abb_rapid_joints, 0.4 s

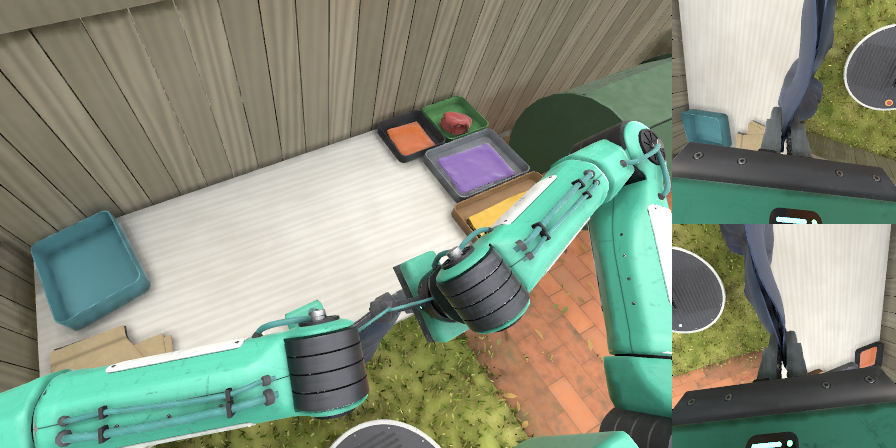R joints 104 33 -74 136 95 -99 13, 396 -79 517, 34 7 -94, 94 0 34, 7. L joints 105 31 -75 135 94 -98 13, 400 71 516, 35 -7 -94, -94 0 -35, 7. Torso joints 805. Base. Camera 266 114 1067, 47 -25 -85, -44 -90 2
T_ROB_R: MoveAbsJ [104.5,32.6,-73.6,135.7,95.2,-98.7,13.2], vmax, fine, tool0;
T_ROB_R: g_MoveTo 6.8;
T_ROB_L: MoveAbsJ [104.9,31.4,-74.6,134.9,94.4,-98.3,13.4], vmax, fine, tool0;
T_ROB_L: g_MoveTo 7.1;
Set_torso [804.8];
Set_base [0.0,0.0,0.0];

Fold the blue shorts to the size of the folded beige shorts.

T_ROB_R: MoveAbsJ [104.5,32.6,-73.6,135.7,95.3,-98.7,13.2], vmax, fine, tool0;
T_ROB_R: g_MoveTo 7.2;
T_ROB_L: g_MoveTo 7.6;
